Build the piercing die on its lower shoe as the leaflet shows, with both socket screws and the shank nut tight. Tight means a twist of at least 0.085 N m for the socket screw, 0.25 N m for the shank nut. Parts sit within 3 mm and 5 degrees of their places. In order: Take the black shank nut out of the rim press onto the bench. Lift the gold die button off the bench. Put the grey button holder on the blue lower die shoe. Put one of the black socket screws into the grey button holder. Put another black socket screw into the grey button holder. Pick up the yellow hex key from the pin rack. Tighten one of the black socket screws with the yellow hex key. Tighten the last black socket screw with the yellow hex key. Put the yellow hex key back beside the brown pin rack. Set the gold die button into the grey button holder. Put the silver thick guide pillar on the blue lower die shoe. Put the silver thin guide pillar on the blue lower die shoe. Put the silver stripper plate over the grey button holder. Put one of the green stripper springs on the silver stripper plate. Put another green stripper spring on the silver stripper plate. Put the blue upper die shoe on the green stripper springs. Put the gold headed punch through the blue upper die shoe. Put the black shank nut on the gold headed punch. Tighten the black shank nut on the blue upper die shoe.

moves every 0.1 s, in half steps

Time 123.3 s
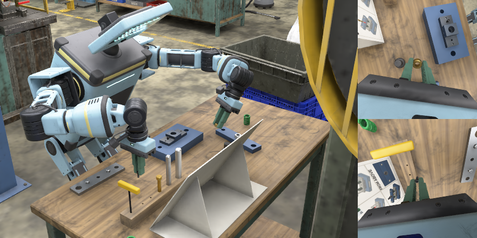C527 R466699549501600500421501561009e391656552 L537705637457588480457500590023e535666721

R467498590
R485504595
R501508598
R520508594
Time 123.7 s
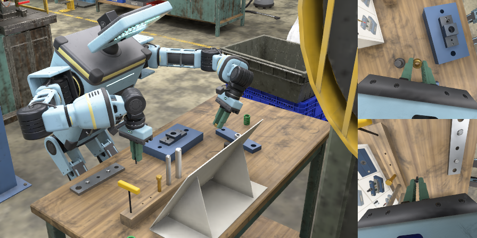C527 R464700570501600500421500561009e389655552 L537705637458588480457500590023e535665720

R533508593e555486509
R538506591500500500500
R537504591
R537506591
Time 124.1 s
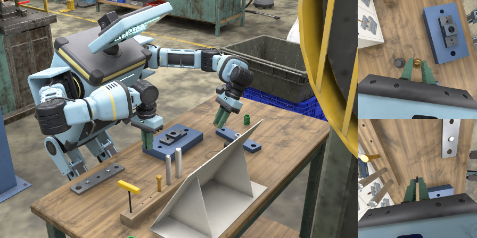C527 R472701590500600500421501561009e402652554 L537705637458588480457500590023e535665720

R537508589
R539508589
R539508589e574488535
R537508589
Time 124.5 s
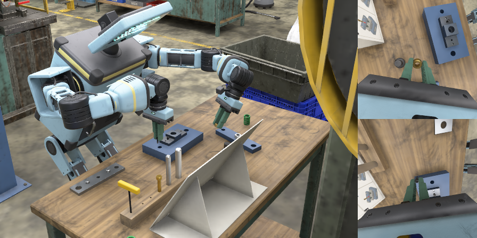C527 R480703607500600500421500561009e419650561 L537705637458588480457500590023e535665720

R537506589
R537508591
R538508591
R539508589e566494560
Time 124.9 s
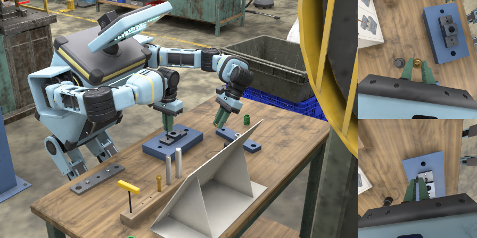C527 R489705630500600500421500561009e435650572 L537705637458588480457500590023e535665720

R539506589
R537508589
R536512586
R527528565
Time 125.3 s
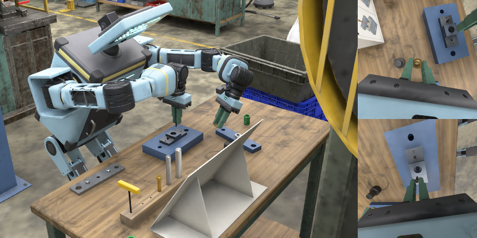C527 R497707647500600500421500561009e449650587 L537705637458588480457500590023e535666720

R518542540
R508542518
R502530505
R500516500
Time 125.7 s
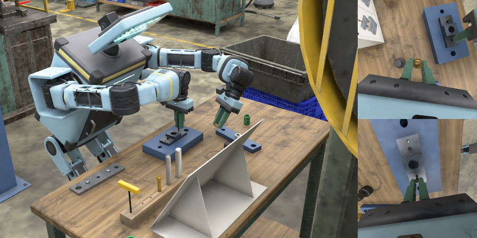C527 R499715652500600500421500561009e453654591 L537705636458588480457500590023e535666720

hold
hold
R499504497500486500500
R499508497500474500500
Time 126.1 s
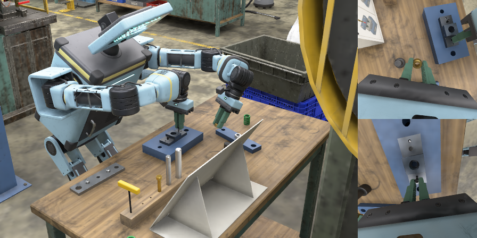C527 R499716652501600500416500555009e453655591 L537705637458588480457500590023e535666720

R500510500500470500500
R500510500500468500500
R500510500500470500500
R500508500500474500500
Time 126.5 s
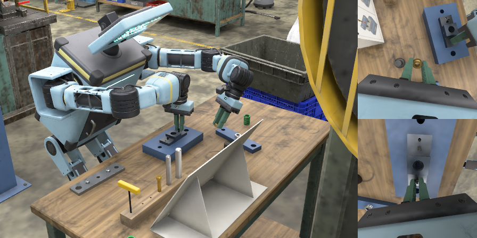C527 R499718652500600500406500534009e453657591 L537705637458588480457500590023e535666721

R499506502500484500500e501498503
R499506502
R498506499
R499508497
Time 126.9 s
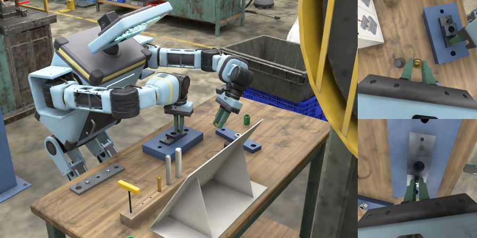C527 R499719653500600500405500530009e453657591 L537705637458588480457500590023e535665721

R501504498
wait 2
R501504498
R501506498
R501508498500504500500
R501508498500510500500
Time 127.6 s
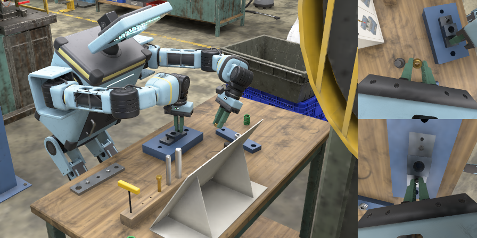C527 R499720653501600500405500531009e453657591 L537705637458588480457500590023e535665720

R501508498500520500500
R502508496500528500500
R502508496499530502500
R502508496499532502500
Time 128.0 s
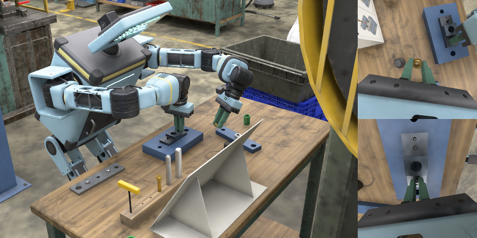C527 R499720653500600500412500548009e453657591 L537705637458588480457500590023e535665721

R502508496500534500500
R502508496500532500500
R502508496498532499500
R502508496498532499500
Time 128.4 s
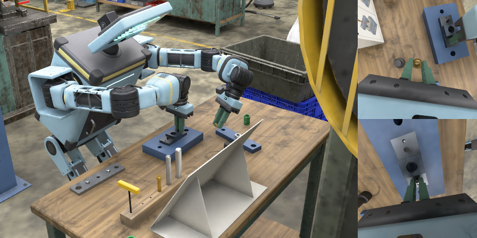C527 R499720652501600500427500568009e453657591 L537705637458588480457500590023e535665721

R502508496500530500500
R500508496500526500500
R499508497500518500500
hold
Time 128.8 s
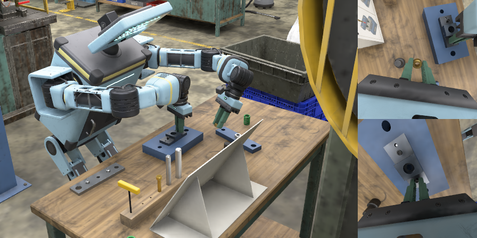C527 R499720652501600500439500580009e453656591 L537705637458588480457500590023e535665721

hold
R499508497499500502514
R499508497499500502507
hold
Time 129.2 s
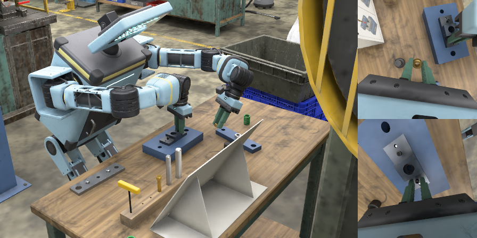C527 R499720652500600500441500581022e453657591 L537705637458588480457500590023e535665720

hold
hold
hold
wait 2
R499484502
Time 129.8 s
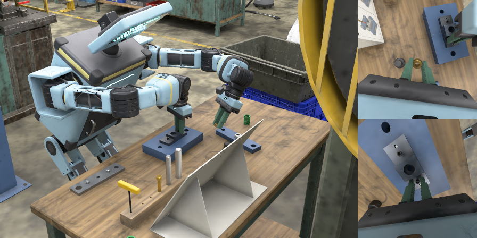C527 R499720652500600500441500581016e453657591 L537705637458588480457500590023e535665720

R498464499500498500500
R493446484500492500500
R483442467500484500506e475464472 Le500502500
R474456446500474500500
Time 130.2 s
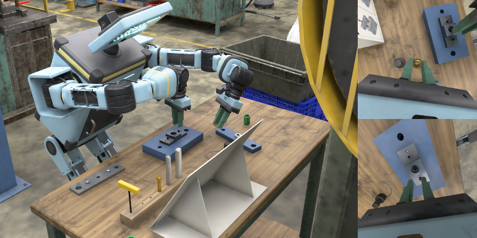C527 R497709647501600500434500575022e450651588 L537705637458588479457500590023e535666721

R468476431500468500500
R466486424500466500500
R466486424500464500500
R466488424499464502500
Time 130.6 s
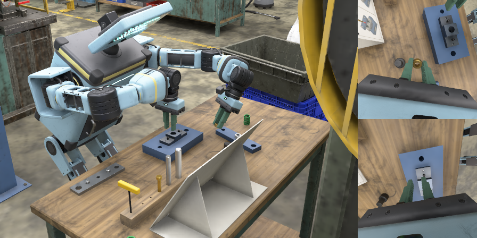C527 R489705630501600500416501554022e439650575 L537705637458588479457500590023e535666720

R466488425499464502505
R464486425500464500500
R465484423500464500500e434498456
R466486424499466502500
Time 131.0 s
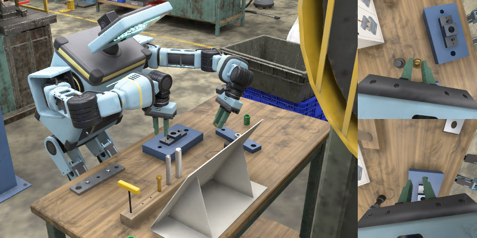C527 R481702613501600500404501529027e425651564 L537705636458588479457500590023e535666721

R465486423499466502500
R465488423499464502500
R466486424500464500505
R466486424500464500500
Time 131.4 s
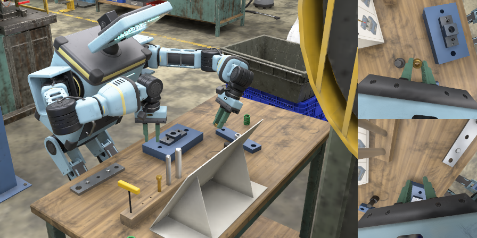C527 R474699596501600501400500503032e410653557 L537705637458588480457500590023e535665721

R465486421500464500500
R465486421500464500500e438502483 Le501500498
R465488423497464501500
R466486425497464501500
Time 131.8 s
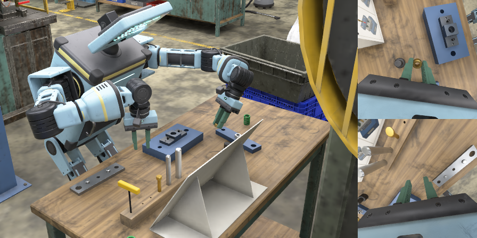C527 R466696579500600500403500475032e396654553 L537705637458588480457500590023e535665720

R468484424500464500500
R472486421500464500505
R476486421500464500503
R484486418497464501500
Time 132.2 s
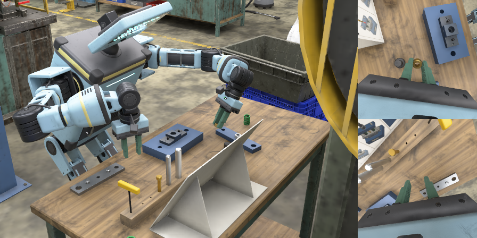C527 R460693562501600501414501450035e386656551 L537705637458588480457500590023e535665721

R489486409496466500500e485496500
R498486404496466498500
R505486403496466498500
R509488404496466500500
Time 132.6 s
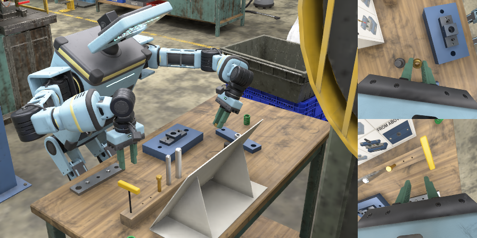C527 R460690541501600499429500429035e385656551 L537705637458588480457500590023e535665721

R509492409496468500500
R508508428498476499500
R506524453498484499500
R505532476
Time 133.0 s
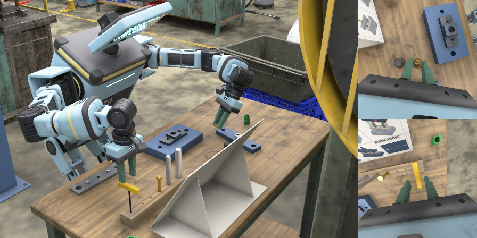C527 R461692527501600498442499419035e389656552 L537705637458588480457500590023e535665720

R503530493498498499500
R502516501
hold
hold
hold
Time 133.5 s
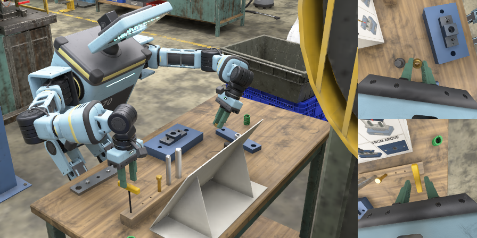C527 R461695527502600497442499419035e388658551 L537705637458588480457500590023e535665720

R500510500
R500518500500502500503
R500528500
R501536498500504500493
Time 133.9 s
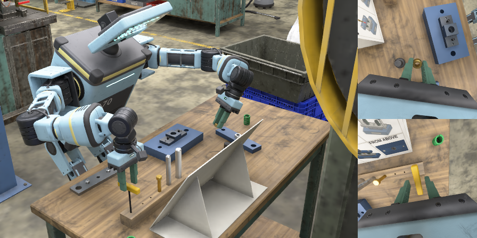C527 R461698527502600497441499419038e388659551 L537705637458588480457500590023e535665720

R499536497e492506499
R498530499500502500500
R499518502500502500500
R502512501
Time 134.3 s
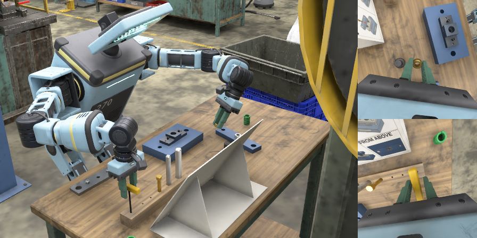C527 R461705526502600497439499421031e387661551 L537705637458588480457500590023e535666720

hold
R500502500500500500503
hold
R500500500500500500496
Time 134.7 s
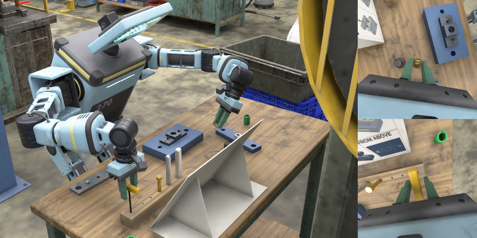C527 R461706526502600497439499421034e387661551 L537705637458588480457500590023e535666720

hold
hold
R500500500500500500470
hold
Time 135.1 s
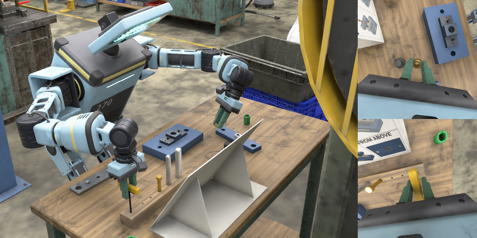C527 R461706526502600497439499421016e387661551 L537705637458588480457500590023e535666720

hold
hold
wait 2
R499494502
R499484502
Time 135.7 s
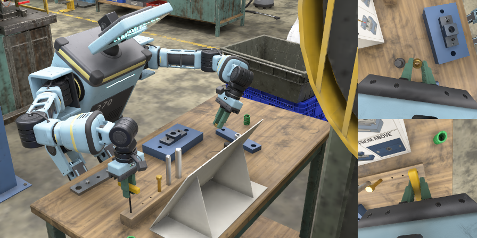C527 R461706526502600497439499421015e387661551 L537705636458588480457500590023e535666720

R499472502
R499464502
R499460502
R497462501
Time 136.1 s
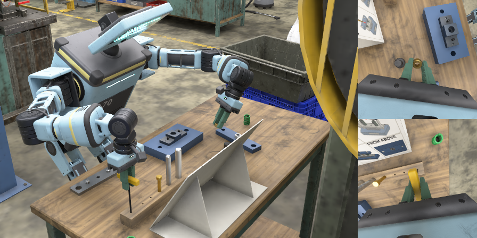C527 R461699527502600497439499421015e388659551 L537705637458588480457500590023e535666720

R497466501
R499470502
R499478502
R500486500
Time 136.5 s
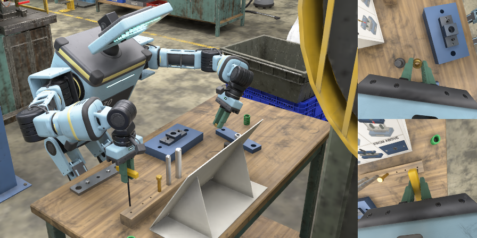C527 R461692527502600497439499421015e388656552 L537705637458588480457500590023e535666720

R500494500
hold
hold
R493496517500496500500
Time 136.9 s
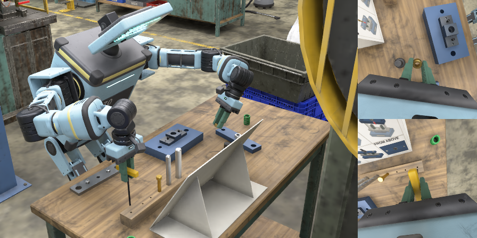C527 R461691527502600497439499421015e388656552 L537705637458588480457500590023e535666720

R485492537502492501500
R475486561502488501500
R469484580504482502500
R472484590503480503500
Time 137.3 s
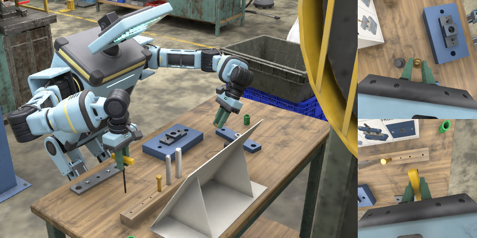C527 R455689542501600499449499414015e382656551 L537705637458588480457500590023e535666720

R484486593503478503500e484488502
R502490591504476502500
R514492592504474502500
R526496590502472501500
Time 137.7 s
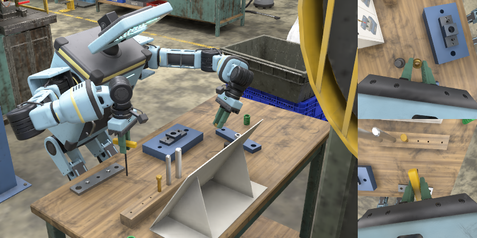C527 R456686563500600500466500406015e382654552 L537705637458588480457500590023e535666720

R535498588502472501500
R541498586502472501500
R541498584500472500500e561484510
R541498584500474500500
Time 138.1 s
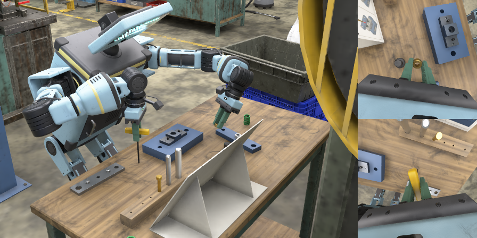C527 R465686581500600500487500401015e394652553 L537705637458588480457500590023e535666720

R540498583500474500500
R540500583501474498500
R541500586503474499500e570486524
R541500586502472501500
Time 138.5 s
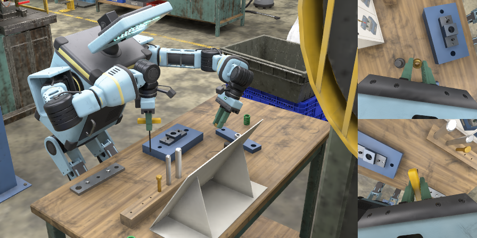C527 R474686600500600500507500400015e409649557 L537704636458588480457500590023e535665720

R541502586500472500500
R541502586500474500500
R541498584501474498500e571488544
R541498584501474498500
